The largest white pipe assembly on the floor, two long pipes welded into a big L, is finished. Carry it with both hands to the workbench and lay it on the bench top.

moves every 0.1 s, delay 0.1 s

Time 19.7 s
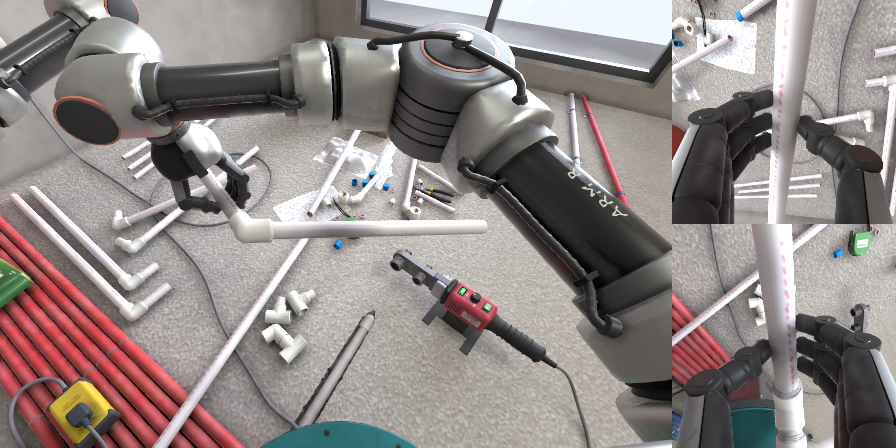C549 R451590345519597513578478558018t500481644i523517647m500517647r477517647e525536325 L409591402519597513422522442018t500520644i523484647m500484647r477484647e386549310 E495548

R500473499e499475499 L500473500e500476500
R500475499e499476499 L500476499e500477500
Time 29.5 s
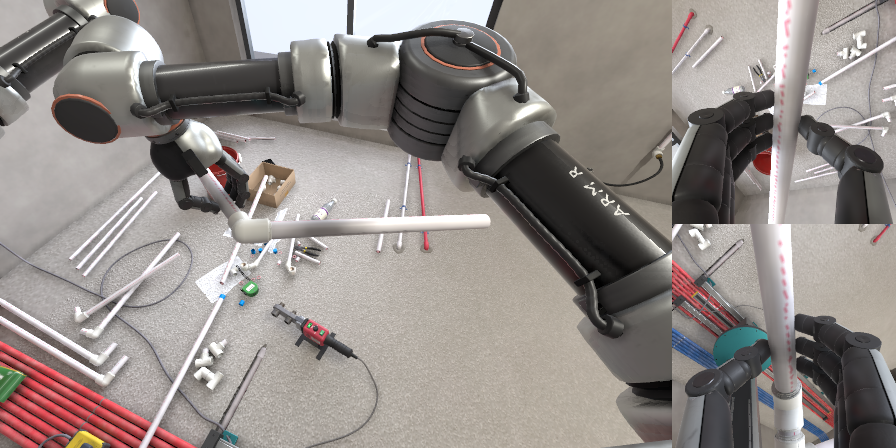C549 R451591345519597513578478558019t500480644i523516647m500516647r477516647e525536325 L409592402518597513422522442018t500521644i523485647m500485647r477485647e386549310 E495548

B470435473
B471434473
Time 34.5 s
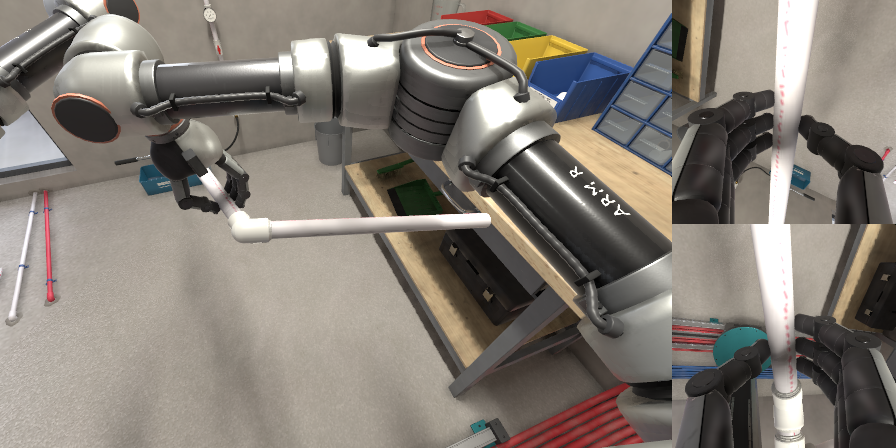C549 R451591345518597513578478558019t500480644i523516647m500516647r477516646e530536326 L409591402518597513422522442018t500521644i523485647m500485646r477485647e391549313 E495548

B520433474
B521434474
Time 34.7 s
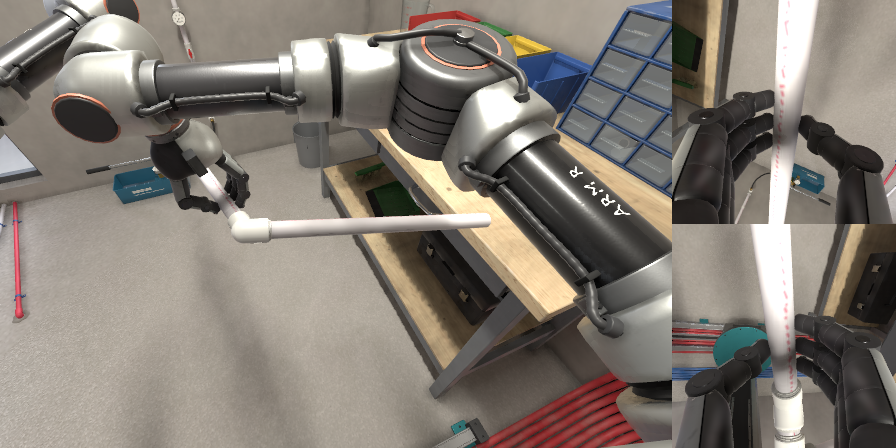C549 R451591345518597513578478558019t500480644i523516647m500516647r477516646e525536325 L409591402518597513422522442018t500521644i523485647m500485646r477485647e386549310 E495548

B522436475
B522439476
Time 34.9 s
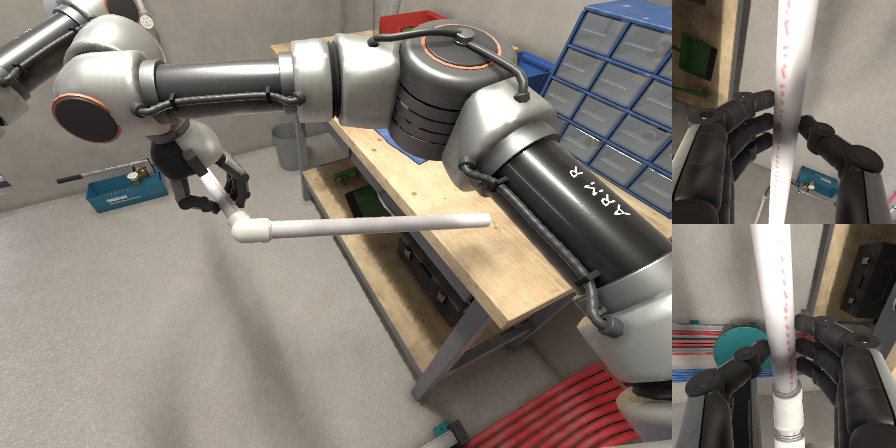C549 R451591345518597513578478558019t500480644i523516647m500516647r477516646e530536326 L409591402518597513422522442018t500521644i523485647m500485646r477485647e390549313 E495548

B522442476
B522444477
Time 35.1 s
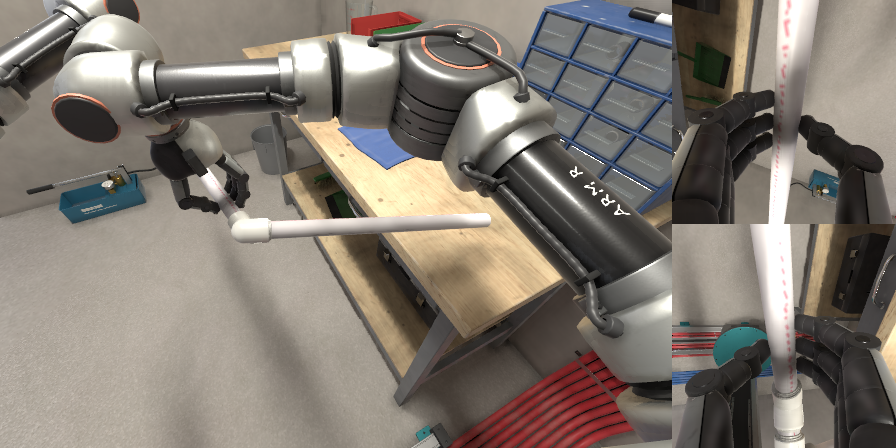C549 R451591345518598512578478558019t500480644i523516647m500516647r477516646e529536326 L409591402518598513422522442018t500521644i523485647m500485646r477485647e390549313 E495548

B522447479
B522451480
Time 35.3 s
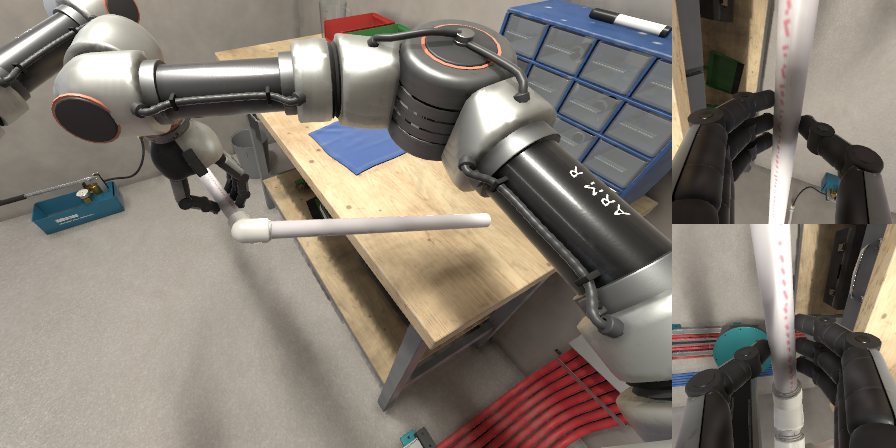C549 R451591345518597513578478558019t500480644i523516647m500516647r477516646e529536326 L409591402518597513422522442018t500521644i523485647m500485646r477485647e389549313 E495548

B521455481
B520459482
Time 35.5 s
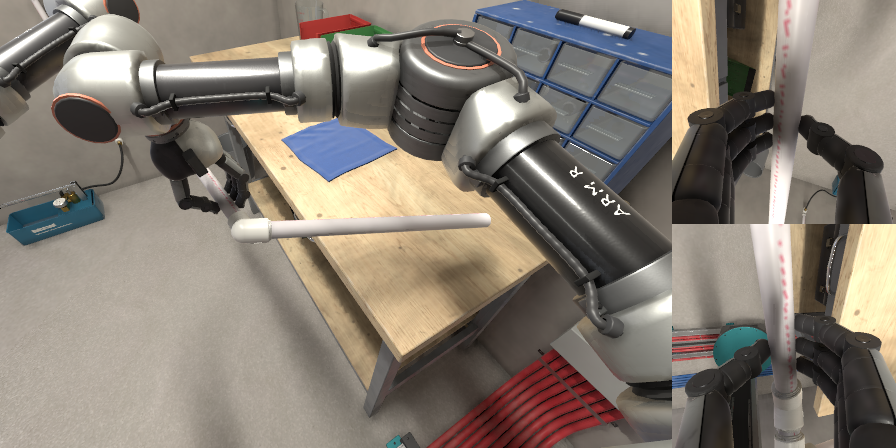C549 R451591345518598512578478558019t500480644i523516647m500516647r477516646e528536326 L409591402518598513422522442018t500521644i523485647m500485646r477485647e389549312 E495548

B519463483
B518466485
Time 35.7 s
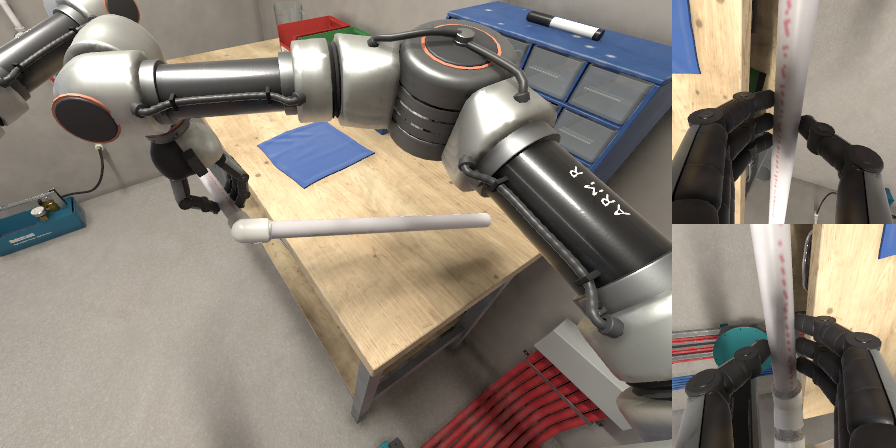C549 R451591345518598512578478558019t500480644i523516647m500516647r477516646e525536325 L409591402518598513422522442018t500521644i523485647m500485646r477485647e386549310 E495548

B516470487
B514474489
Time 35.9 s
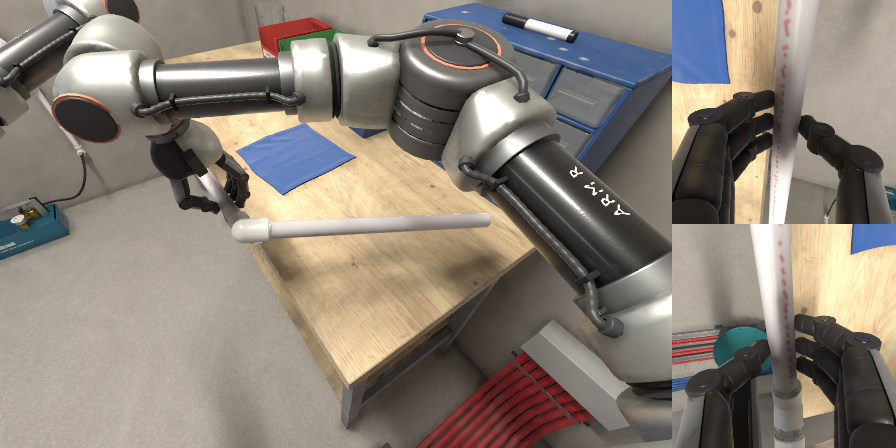C549 R451591345518598512578478558019t500480644i523516647m500516647r477516646e527536325 L409591402518598513422522442018t500521644i523485647m500485646r477485647e388549312 E495548

B512478490
B510482492
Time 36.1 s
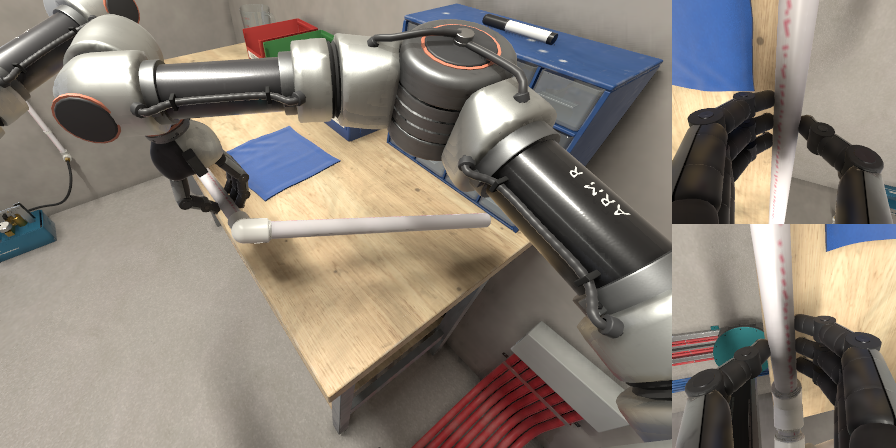C549 R451591345518598512578478558019t500480644i523516647m500516647r477516646e526536325 L409591402518598513422522442018t500521644i523485647m500485646r477485647e387549311 E495548

B508487494
B506491496
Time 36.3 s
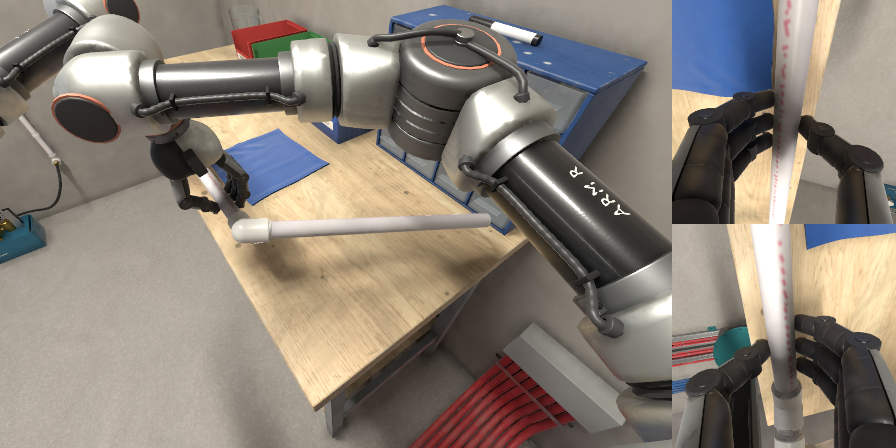C549 R451591345518598512578478558019t500480644i523516647m500516647r477516646e526536325 L409591402518598513422522442018t500521644i523485647m500485646r477485647e386549311 E495548

B503495498
hold
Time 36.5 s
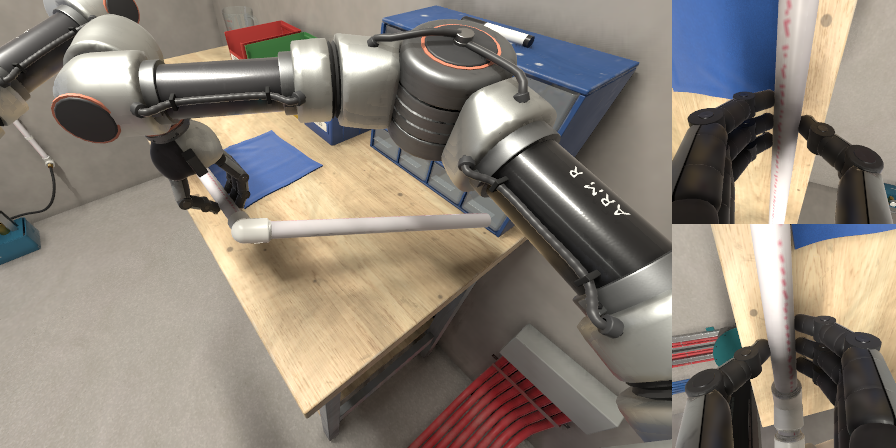C549 R451591345518598512578478558019t500480644i523516647m500516647r477516646e525536324 L409591401518598513422522442018t500521644i523485647m500485646r477485647e386549310 E495548

hold
hold
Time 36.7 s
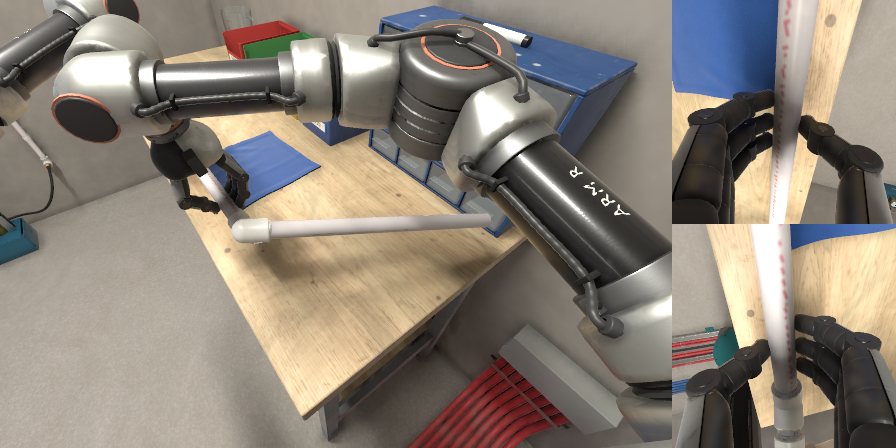C549 R451591345518597513578478558019t500480644i523516647m500516647r477516646e525536325 L409591402518597513422522442018t500521644i523485647m500485646r477485647e386549310 E495548

hold
hold
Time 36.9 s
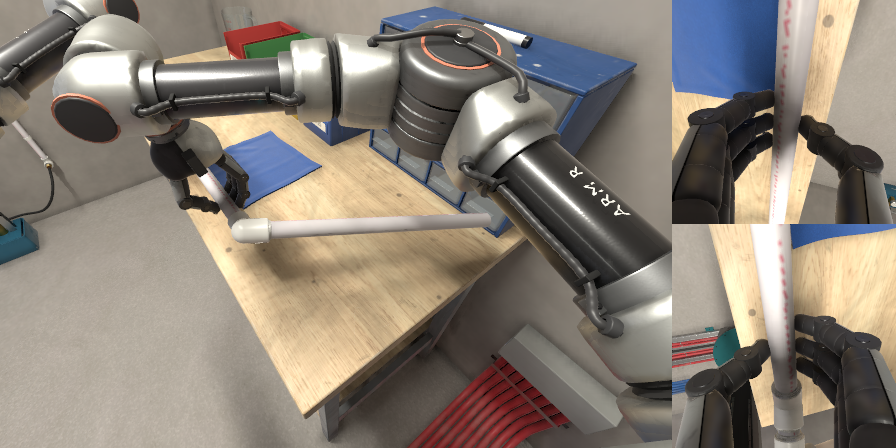C549 R451591345519597513578478558019t500480644i523516647m500516647r477516646e525536325 L409591402519597513422522442018t500521644i523485647m500485646r477485647e386549310 E495548

hold
hold
